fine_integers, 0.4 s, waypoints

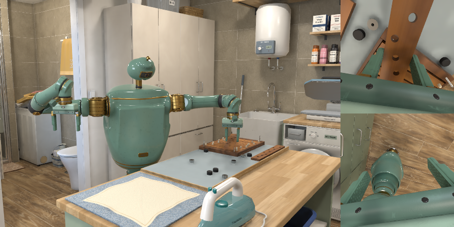R 267 -420 212, 0 0 -100, -50 -87 0, 110. L 380 454 102, 1 0 -100, -62 -78 0, 50. Base. Camera 1829 -498 497, -92 37 -14, 37 93 0
26741,-42016,21211,-30340,8141,8,11000,38025,45409,10234,29652,-10373,123,4964,0,0,0

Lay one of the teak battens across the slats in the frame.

26737,-42016,21210,-30351,8144,5,11000,32401,58164,9941,27462,-15273,84,3949,-3,-2,1
